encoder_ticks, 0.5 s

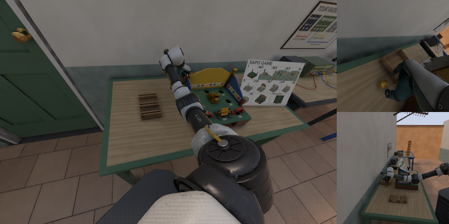R joints 55 38 52 -9 -90 67, 512 -665 77, 0 0 -100, -7 -100 0, 29, tips 15 16 125, 15 78 126, 6 44 74, -10 40 66, -22 39 59. Torso joints 229. Base. Head -46 46. Camera 116 -63 558, 38 -50 -78, -71 -70 10
2669,2478,2644,1947,1022,2810,29,15,16,125,15,78,126,6,44,74,-10,40,66,-22,39,59,229,0,0,2048,1527,2570

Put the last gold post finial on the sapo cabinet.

2651,2469,2622,1946,1056,2827,30,15,17,125,15,78,126,7,44,74,-10,40,65,-21,39,59,229,0,0,2048,1527,2570
